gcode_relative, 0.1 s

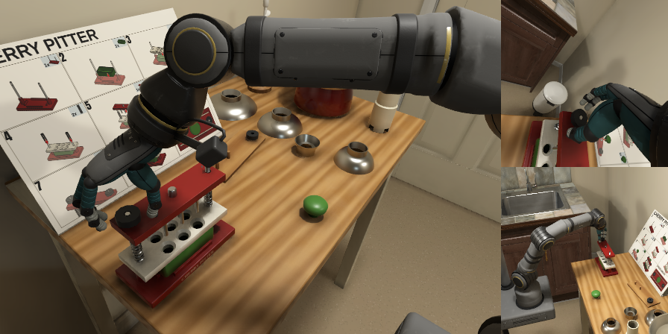R 510 161 151, 0 -1 -100, 59 81 -1, 46, tips 13 10 104, 20 68 105, 5 68 105. Base. Camera 230 303 456, 45 -64 -62, -79 -61 5

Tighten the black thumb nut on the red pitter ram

G91 G1 X-0.2 Y-0.5 Z-0.3 A0.2 B0.0 C11.0 S46.1
